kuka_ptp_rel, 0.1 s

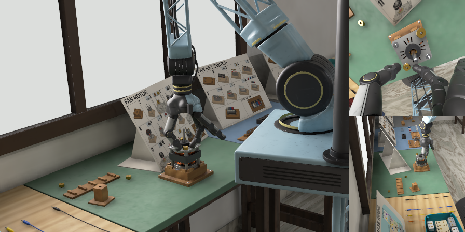R joints -3 36 -36 128 45 30 66, 506 -228 938, 0 0 -100, -69 -72 0, 28, tips 0 -27 176, 30 124 158, 0 24 178, -30 125 157. Torso joints 579. Base. Camera -184 1257 1524, 42 -86 -29, -90 -42 -6

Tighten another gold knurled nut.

PTP_REL {A1 0.11, A2 0.10, A3 0.14, A4 -0.01, A5 0.13, A6 -0.10, A7 -0.10}
GRIP(21.6)
SET_thumb({thumb_x 0.0, thumb_y 2.1, thumb_z 0.0})
SET_middle({middle_x 0.0, middle_y -2.7, middle_z -0.1})
